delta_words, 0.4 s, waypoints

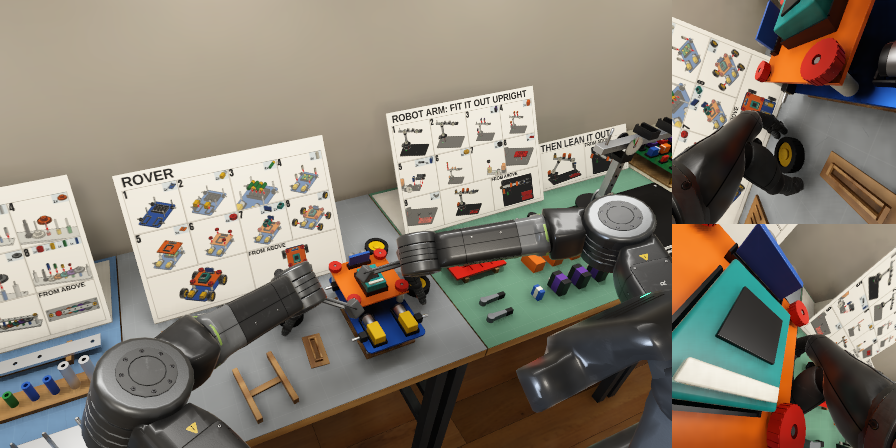R 176 740 687, 31 95 4, -13 0 99, 73, tips 15 3 124, 24 91 125, 6 91 125, -10 40 66, -21 39 60. L -88 740 608, -31 95 4, -13 0 -99, 73, tips 15 -3 125, 23 -90 126, 6 -91 126, -10 -40 66, -21 -39 60. Base. Camera 758, 0 64 77, 100 0 0

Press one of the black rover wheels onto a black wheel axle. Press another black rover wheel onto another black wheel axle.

R right 0 close 12t500506500i500492500m500493500r500500500l500500500 L right 0 close 10t500494500i500504500m500507500r500500500l500500500 B500500500
